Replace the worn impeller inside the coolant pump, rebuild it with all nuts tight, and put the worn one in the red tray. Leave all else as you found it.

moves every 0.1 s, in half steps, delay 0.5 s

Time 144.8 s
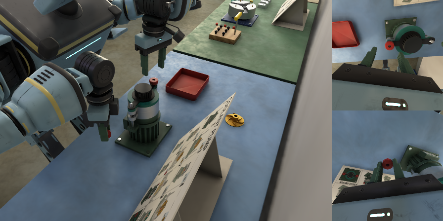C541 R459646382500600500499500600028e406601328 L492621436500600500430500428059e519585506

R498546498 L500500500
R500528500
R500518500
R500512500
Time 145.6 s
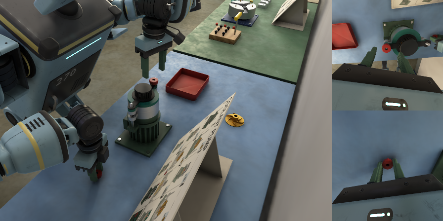C541 R452677373500600500525500597028e392616325 L492621434500600500430500428059e519585504

hold
L502500498
hold
hold
hold
R500512500500500500514 L500500498500500500483
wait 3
R502492500 L502506500
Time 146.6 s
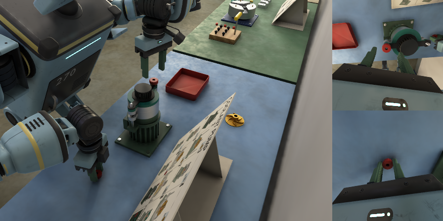C541 R452677373500600500525500597028e392616325 L492621434500600500430500428059e519585504

R500480500 L504518503502498500500
R500464500 L503530505502496500500
R500452500 L501538504e505510509
R500452500 L502536502e505510509
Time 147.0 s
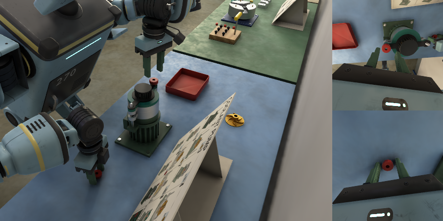C541 R451678373500600500525500597042e392616325 L492621433500600500431500428042e519585504

R500466500 L500526502e504512503
R500482500 L500516500
hold
hold
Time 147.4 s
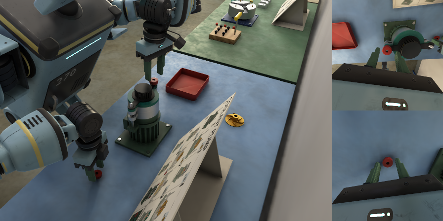C541 R452673373501600500525500597042e392615325 L493625434500600501432500427042e519587504

hold
hold
hold
L500500502
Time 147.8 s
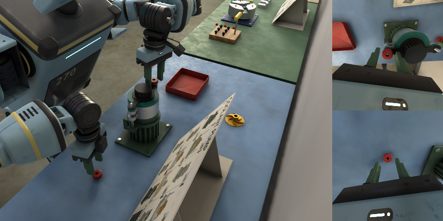C541 R452666373501600500525500597042e392611325 L493630434500600501432500427042e520589505

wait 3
R500500500500544500528 L498500500500500500460
R500500500502586500500 L498500500500500500460
R500500500502602500500e500496500 L500500500500500500462
R500500500500602500500
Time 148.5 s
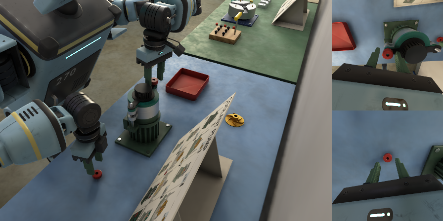C541 R452666373500600500525500597042e392611325 L493630434500600500432500427042e520589505

R500498500500602500500
R500500500502604500500 L500500500500492500500
R500500500502604500500 L500500500500454498500
R500500500500604500500e500496500 L500500500500412498500e495480503
